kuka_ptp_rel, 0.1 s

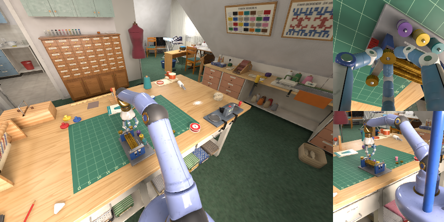R joints 12 50 26 57 -20 77 -172, 656 -2 109, 0 0 -100, -100 -3 0, 22, tips 0 -19 147, 17 9 147, -17 9 146. Torso joints 531. Camera 15 105 690, 68 -42 -60, -52 -85 0

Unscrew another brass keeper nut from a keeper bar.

PTP_REL {A1 0.00, A2 0.03, A3 0.00, A4 -0.05, A5 0.00, A6 0.02, A7 -0.02}
GRIP(27.3)
SET_index({index_x 1.7, index_y 0.2, index_z 0.0})
